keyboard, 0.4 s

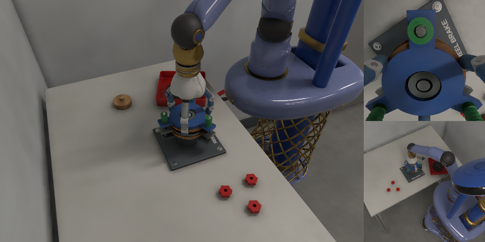R 10 541 588, 0 100 0, 78 0 -63, 99, tips 0 -59 147, 51 28 147, -48 28 147. Camera 647, -1 69 73, 100 1 0

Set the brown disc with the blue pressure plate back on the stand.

> f9 x15
